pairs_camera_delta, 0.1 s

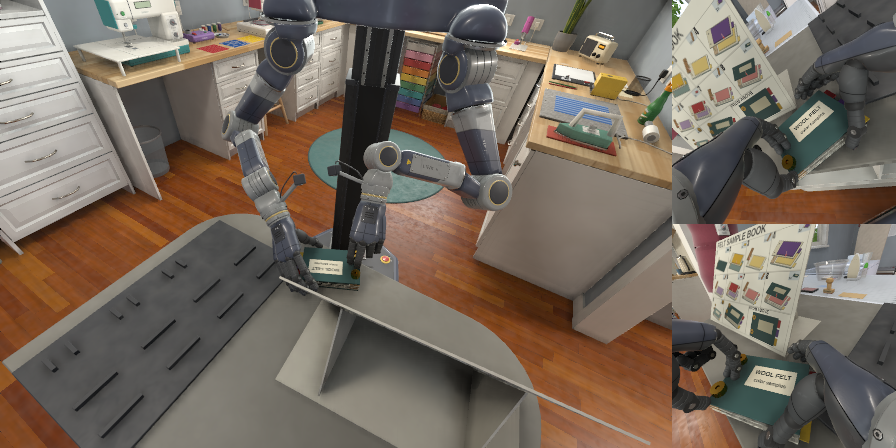R -45 99 724, 64 62 46, -6 63 -77, 96, tips 15 -20 119, 21 114 119, 4 114 121, -12 115 116, -28 112 97. L 49 73 737, -8 72 68, 20 -66 72, 34, tips 15 -23 124, 23 -71 125, 6 -71 125, -10 -40 66, -22 -39 59. Base. Camera 597, 7 -72 -69

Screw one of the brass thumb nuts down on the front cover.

R: position x=-2 y=-2 z=+0 rotation rx=+0.1 ry=-0.3 rz=-0.4 thumb thumb_x=+0 thumb_y=+0 thumb_z=+0 index index_x=+0 index_y=-1 index_z=+0 middle middle_x=+0 middle_y=+1 middle_z=+0 ring ring_x=+0 ring_y=-1 ring_z=+0 little little_x=+0 little_y=+0 little_z=+0 | L: position x=+0 y=+0 z=+0 grip=+1 thumb thumb_x=+0 thumb_y=+0 thumb_z=+0 middle middle_x=+0 middle_y=+0 middle_z=+0 ring ring_x=+0 ring_y=+0 ring_z=+0 little little_x=+0 little_y=+1 little_z=+0 | base forward=+0 left=+0 turn_left=+0.0
